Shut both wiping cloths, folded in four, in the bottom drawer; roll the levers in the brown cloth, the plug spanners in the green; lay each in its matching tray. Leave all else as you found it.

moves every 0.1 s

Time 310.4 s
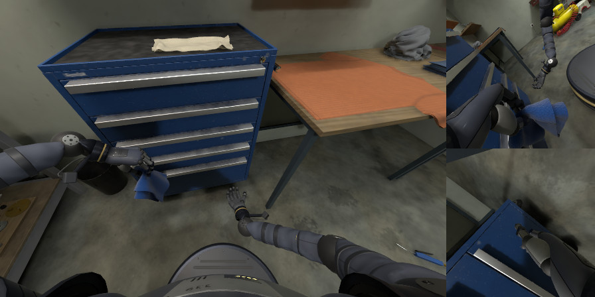C548 R511681346481470594494595529000t564596580i523581605m504585611r487578606l469569591e574624263 L421617325515599504403515479008t516464624i522441626m504441625r487448622l472447609e357554253 E500549

hold
hold
hold
hold
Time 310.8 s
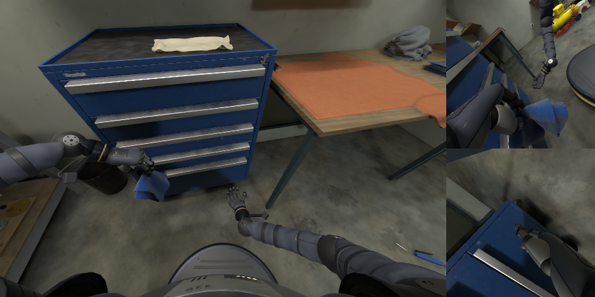C548 R511681346481470594494595529000t564596580i523581605m504585611r487578606l469569591e574624263 L421618325515599504403515479008t516464624i522441626m504441625r487448622l472447609e357554253 E500549

hold
hold
hold
hold
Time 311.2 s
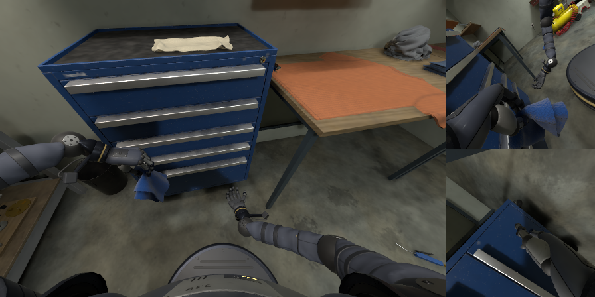C548 R511681346481470594494595529000t564596580i523581605m504585611r487578606l469569591e573624263 L421618325515599503403515479008t516464624i522441626m504441625r487448622l472447609e357554253 E500549

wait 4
Rl499497502
Rl500497502
Rl502497502
Rl502498502
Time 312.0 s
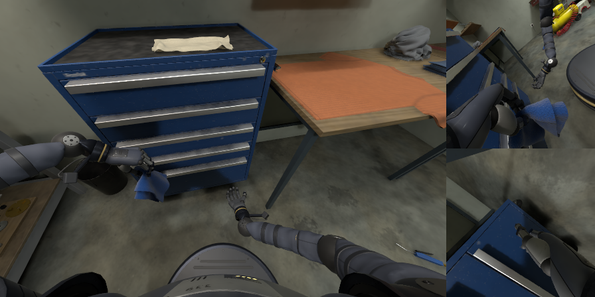C548 R511681346481470594494595529000t564596580i523581605m504585611r487578606l469566593e573624263 L421618325515599503403515479008t516464624i522441626m504441625r487448622l472447609e357554253 E500549

Rl502497501
Rl501497501
Rl501497501
Rl500497501
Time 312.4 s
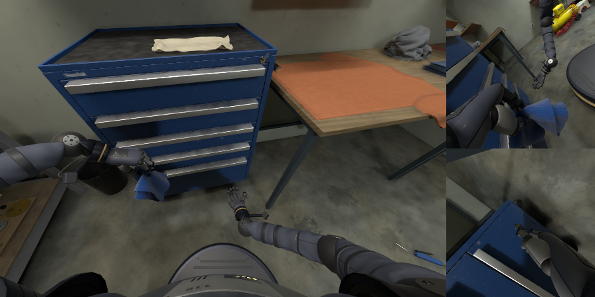C548 R511681346481470594494595529000t564596580i523581605m504585611r487578606l471562595e573624263 L421618325515599503403515479008t516464624i522441626m504441625r487448622l472447609e357554253 E500549

Rl500497501
Rl500497501
Rl500498501
Rl500499501
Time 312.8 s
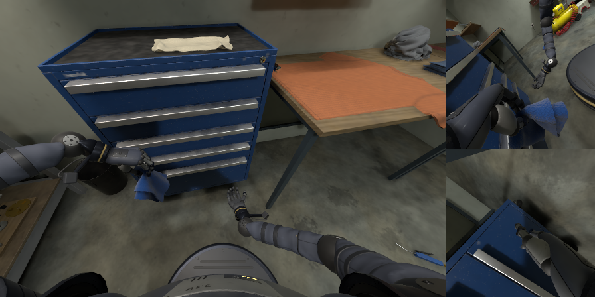C548 R511681346481470594494595529000t564596580i523581605m504585611r487578606l471559597e573624263 L421618325515599503403515479008t516464624i522441626m504441625r487448622l472447609e357554253 E500549

Rl500501502
hold
R500499502l500501502
R499498507l500501502
R497496515l500502502
R494494524l500502502
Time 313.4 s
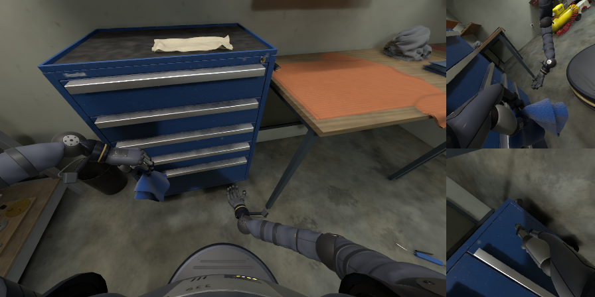C548 R511681348481470594494595529000t564596580i523581605m504585611r487578606l471561600e572624265 L421618325515599504403515479008t516464624i522441626m504441625r487448622l472447609e357554253 E500549

R493491531l500502502
R494491532l500502502
R494491532l500502501
R494492532499500499500l500503501
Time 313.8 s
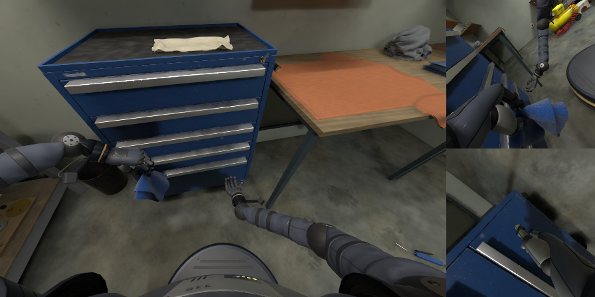C548 R508677363481470594494595529000t564596580i523581605m504585611r487578606l471564602e567622272 L421618325515599504403515479008t516464624i522441626m504441625r487448622l472447609e357554253 E500549

R494493530l500503501
R495494524
R497496516l500501501
R498498507l500501501
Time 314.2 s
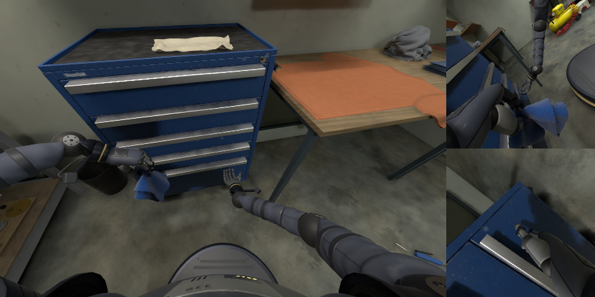C548 R506674373481471594495596529000t564596580i523581605m504585611r487578606l471567603e562620278 L421618325515599504403515479008t516464624i522441626m504441625r487448622l472447609e357554253 E500549

Rl500501501
Rl499502501
hold
Rl500502501
Rl500502501
hold
Rl500502501
R500500500501500499500
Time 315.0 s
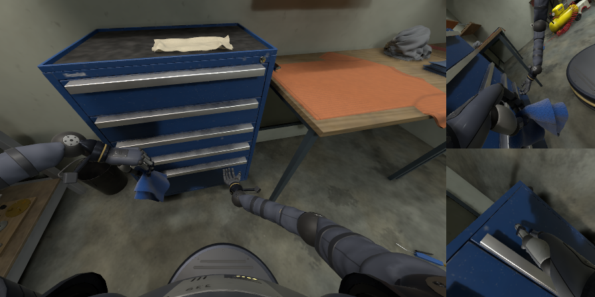C548 R506674373481471594495596529000t564596580i523581605m504585611r487578606l471571606e562620278 L421618325515599503403515479008t516464624i522441626m504441625r487448622l472447609e357554253 E500549

R500499500501500498500l500502501
R500499501501500497500l500502501
R500499501501500496500
R500499501501499496500l499502501
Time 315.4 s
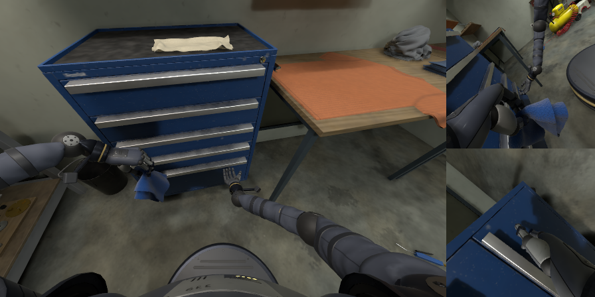C548 R506674374480470593499595530000t564596580i523581605m504585611r487578606l471574607e561620278 L421618325515599503403515479008t516464624i522441626m504441625r487448622l472447609e357554253 E500549

R500499501500499496500l499503501
R500500502500500496500
R499500502501500496500l500503500
R499500502501500496500l500503500
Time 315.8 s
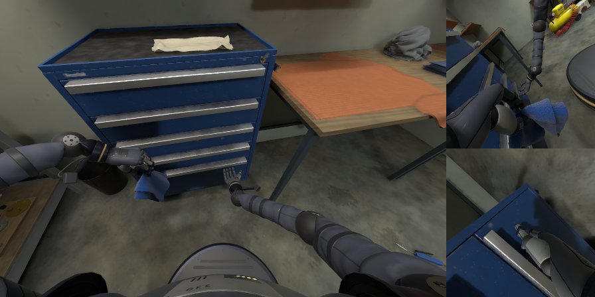C548 R506674374477471593504595531000t564596580i523581605m504585611r487578606l470577608e561619279 L421618325515599504403515479008t516464624i522441626m504441625r487448622l472447609e357554253 E500549

R500499502501500496500
R500499503501500496500
R500499504501500496500l500502500
R500500504501500496500
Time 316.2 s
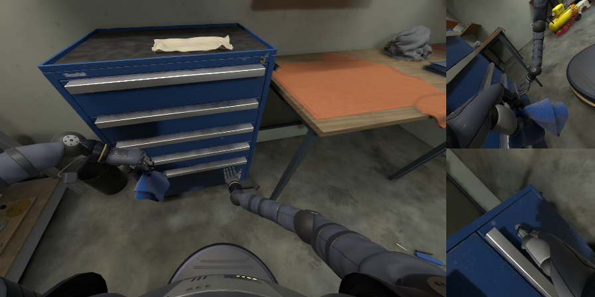C548 R505673376476471593510594532000t564596580i523581605m504585611r487578606l470580608e559619280 L421618325515599504403515479008t516464624i522441626m504441625r487448622l472447609e357554253 E500549

R500500505
R499499506
R499499506l499501501
R499500505
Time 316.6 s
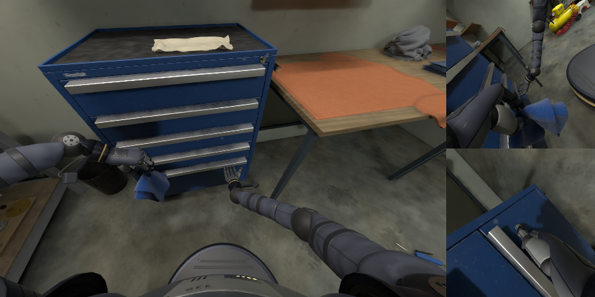C548 R505673378475471592512594533000t564596580i523581605m504585611r487578606l470582608e557618281 L421618325515599504403515479008t516464624i522441626m504441625r487448622l472447609e357554253 E500549

R499501505l500502500
R499500504l500503500
R499500502l500503500
R500500501
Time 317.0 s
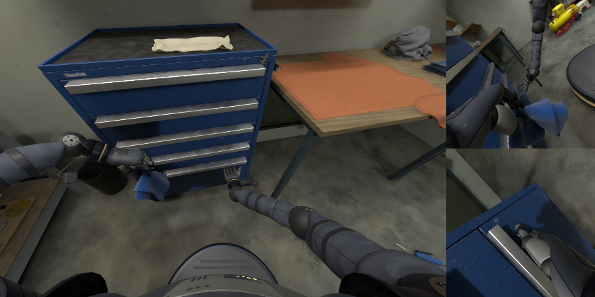C548 R505674380475471592512594533000t564596580i523581605m504585611r487578606l470585609e555618282 L421618325515599504403515479008t516464624i522441626m504441625r487448622l472447609e357554253 E500549

Rl499503500
hold
R500499500l499503499
R500498500l500504499
R501497500
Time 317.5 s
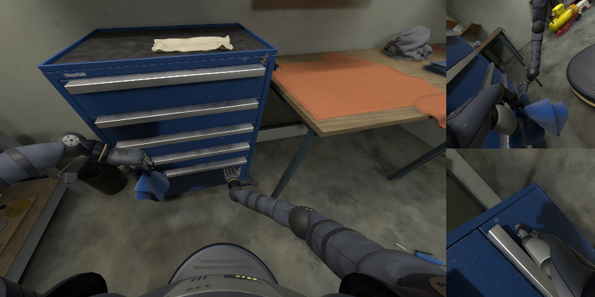C548 R505673380475471592512594533000t564596580i523581605m504585611r487578606l469589608e556618282 L421618325515599503403515479008t516464624i522441626m504441625r487448622l472447609e357554253 E500549

R500495500l500502500
R500494500500500499500l500502500
R500494500l499503499
R500494500l499505498
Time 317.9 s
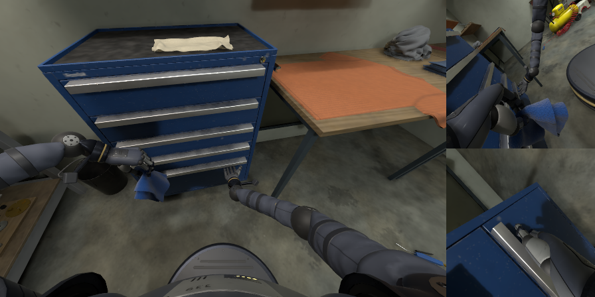C548 R505671380475471592513594532000t564596580i523581605m504585611r487578606l468594607e558618282 L421618325515599503403515479008t516464624i522441626m504441625r487448622l472447609e357554253 E500549

R500494500501500500500l499505498
R500494500l499504498
R500494500l500503499
R501495499500501500500
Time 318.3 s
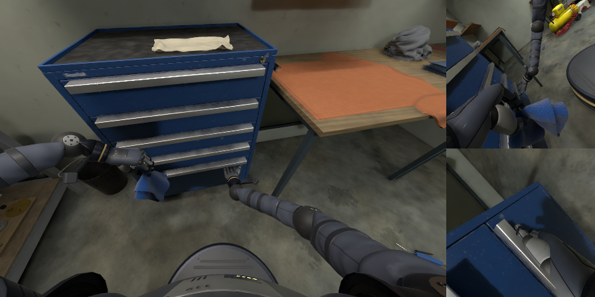C548 R505668380475471592513594533000t564596580i523581605m504585611r487578606l468597606e559618282 L421618325515599503403515479008t516464624i522441626m504441625r487448622l472447609e357554253 E500549

R501496499l501500500
R500497500l500501500
hold
hold
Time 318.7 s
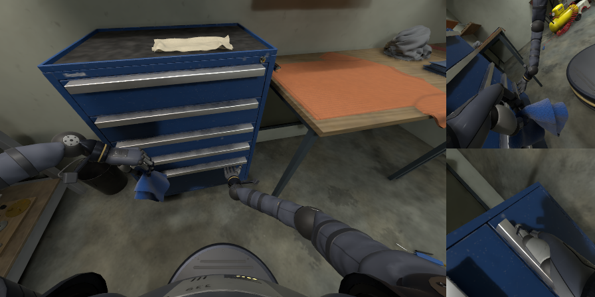C548 R505667379476471593513594533000t564597579i523581605m504585611r487578606l468598605e560618282 L421618325515599503403515479008t516464624i522441626m504441625r487448622l472447609e357554253 E500549

hold
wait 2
R499499500500499501500
R499498500500499503500
R500498500499500503500
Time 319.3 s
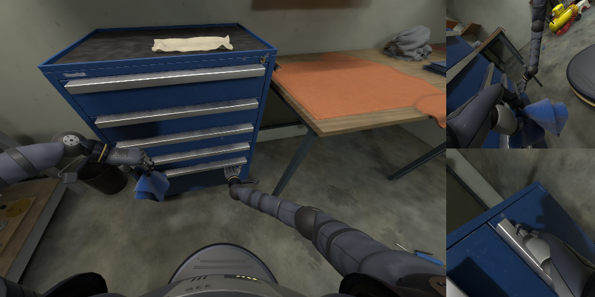C548 R505667379476470592511594533000t564597579i523581605m504585611r487578606l468598606e560618282 L421618325515599503403515479008t516464624i522441626m504441625r487448622l472447609e357554253 E500549

R500499500499500503500
R500499500499500503500
R500499499500500504500
R500499498500500504500
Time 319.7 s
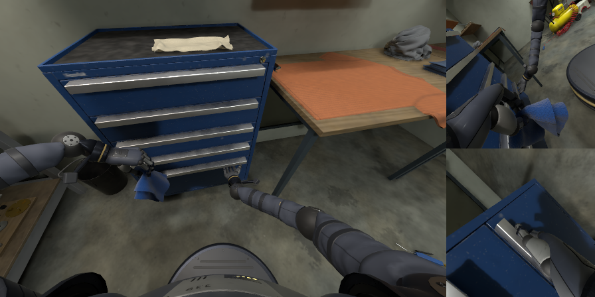C548 R505667379478470593506595532000t564596579i523581605m504585611r487578606l468598606e561618281 L421618325515599503403515479008t516464624i522441626m504441625r487448622l472447609e357554253 E500549

R499499498499499503500
R500499498499499503500
R501499497499500503500
R501499495
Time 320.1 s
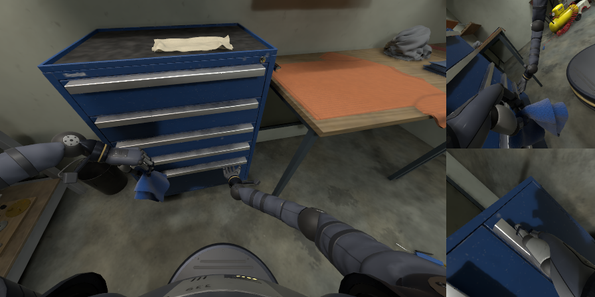C548 R505666378479471593501595530000t564596580i523581605m504585611r487578606l468598606e563618281 L421618325515599503403515479008t516464624i522441626m504441625r487448622l472447609e357554253 E500549

R501499494500500501500l499502499
R501500495500500501500l498503499
R501500494
R501500492
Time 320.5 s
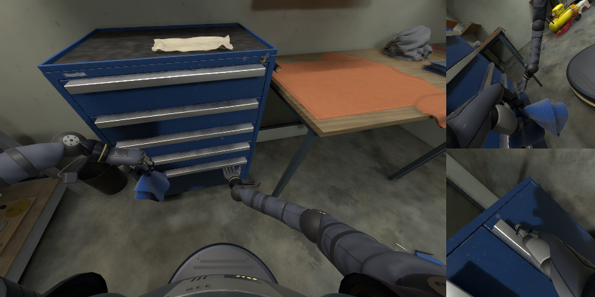C548 R505666377479470593500595531000t564596580i523582606m504585611r486579607l467600604e564618279 L421618325515599503403515479008t516464624i522441626m504441625r487448622l472447609e357554253 E500549

R502500491i500498499l501499500
R502501490l501498501
R502501488l501497502
R502502487i500497499
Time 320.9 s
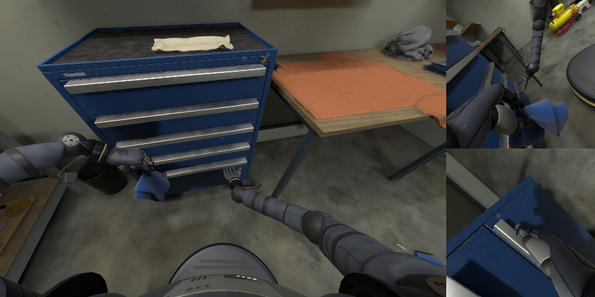C549 R505665375479468592500595533000t564596580i523584606m504585611r486581607l467600605e565619278 L421618325515599503403515479008t516464624i522441626m504441625r487448622l472447609e357554252 E500549

R502502486r500498499
R502501488l501498501
R502501489i500499499l501498501
R502501491l501498501
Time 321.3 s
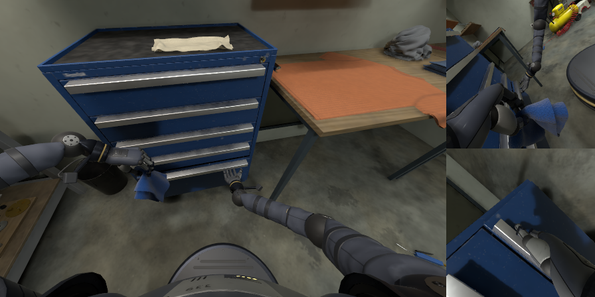C548 R506666371479469593500595532000t564596580i523583606m504585611r486580607l468598605e568619276 L421618325515599503403515479008t516464624i522441626m504441625r487448622l472447609e357554253 E500549

R502500492
R502500493l500499501e506498500
R502501493i500499500r500499499
R502500495
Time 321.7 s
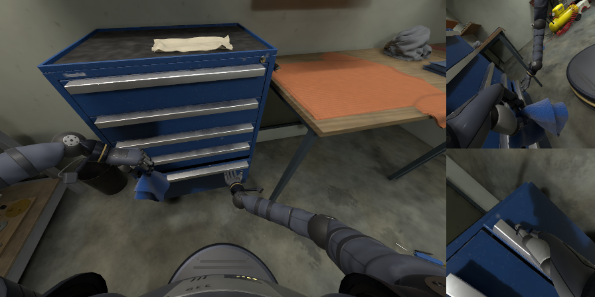C548 R507666369479470593500595531000t564596580i523583606m504585611r486579606l468598605e569619276 L421618325515599503403515479008t516464624i522441626m504441625r487448622l472447609e357554253 E500549

R501500496l499499500
Ri500499499r500499499l499500500
Rl499501500
Rl499503499
R501500497l500502499
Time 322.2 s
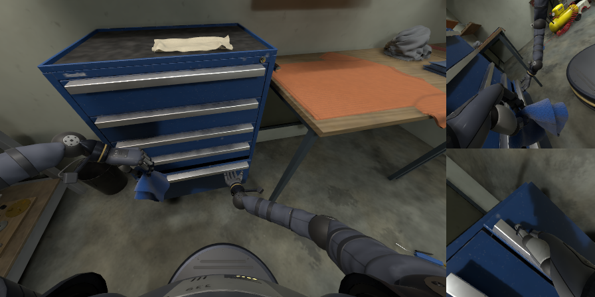C548 R507666369479470593500595531000t564596580i523583606m504585611r486579606l467600605e570619276 L421618325515599503403515479008t516464624i522441626m504441625r487448622l472447609e357554253 E500549

R502500493l501501500
R503501488r500498499l502499501
R503501484l501498501
R504501481
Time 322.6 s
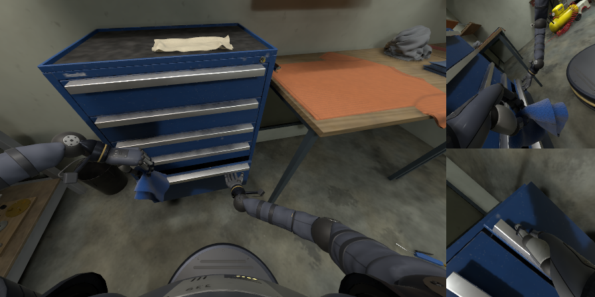C548 R508666365479470593500595531000t564596580i523583606m504585611r486579606l468600605e572620274 L421618325515599503403515479008t516464624i522441626m504441625r487448622l472447609e357554253 E500549

R504501479l499498501
R504501478l498498501
R504501477l498498501
R504501477i500499499l499498501
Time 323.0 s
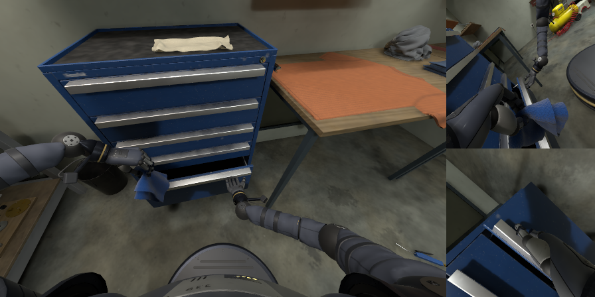C548 R509666357479470593500595531000t564596580i523582606m504585611r486579606l467598605e576621269 L421618325515599503403515479008t516464624i522441626m504441625r487448622l472447609e357554253 E500549

R504500477
R504500477l501499501
R504500477l502499500
R504500478l502500500
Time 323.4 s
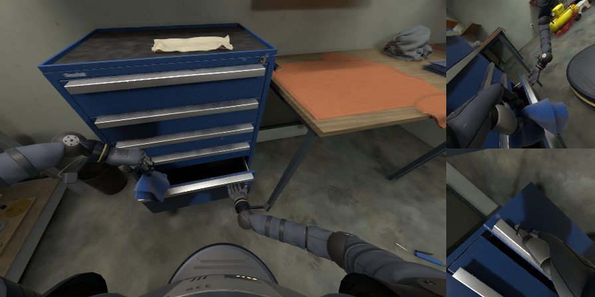C548 R511666348479470593500595531000t564596580i523582605m504585611r486578605l468598605e580621264 L421618325515599503403515479008t516464624i522441626m504441625r487448622l472447609e357554253 E500549

R505500478i500499499l502502499
R505500478499500501500r500500499l501503498
R505500477l499502499
R504500477l497501499
